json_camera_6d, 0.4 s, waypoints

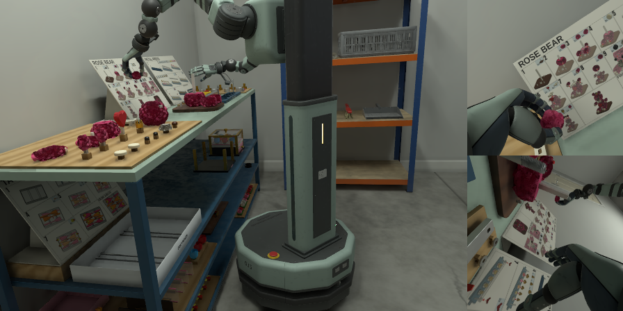R -201 -423 1870, -83 39 40, -46 -7 -88, 81, tips 13 -10 103, 18 89 104, 3 89 105, -11 90 102. L -398 -333 1399, 9 82 56, 99 -5 -10, 28, tips 13 -18 104, 18 -59 105, 3 -59 105, -10 -53 102. Base. Camera 1026, -7 -96 -28
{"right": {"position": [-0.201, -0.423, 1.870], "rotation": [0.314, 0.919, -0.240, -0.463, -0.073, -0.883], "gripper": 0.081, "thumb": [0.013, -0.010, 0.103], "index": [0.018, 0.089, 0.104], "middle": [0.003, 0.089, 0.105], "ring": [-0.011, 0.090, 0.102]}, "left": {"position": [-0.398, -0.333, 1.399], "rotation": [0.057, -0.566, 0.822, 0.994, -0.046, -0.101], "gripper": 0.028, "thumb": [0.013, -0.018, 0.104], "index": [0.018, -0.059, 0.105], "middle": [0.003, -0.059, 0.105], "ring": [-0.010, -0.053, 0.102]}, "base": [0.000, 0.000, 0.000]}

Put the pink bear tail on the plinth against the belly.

{"right": {"position": [-0.201, -0.423, 1.870], "rotation": [0.314, 0.919, -0.240, -0.463, -0.072, -0.883], "gripper": 0.081, "thumb": [0.013, -0.010, 0.103], "index": [0.018, 0.089, 0.104], "middle": [0.003, 0.089, 0.105], "ring": [-0.011, 0.090, 0.102]}, "left": {"position": [-0.370, -0.363, 1.477], "rotation": [0.279, -0.573, 0.771, 0.946, 0.028, -0.322], "gripper": 0.014, "thumb": [0.013, -0.029, 0.102], "index": [0.017, -0.051, 0.103], "middle": [0.004, -0.055, 0.104], "ring": [-0.010, -0.053, 0.102]}, "base": [0.000, 0.000, 0.000]}
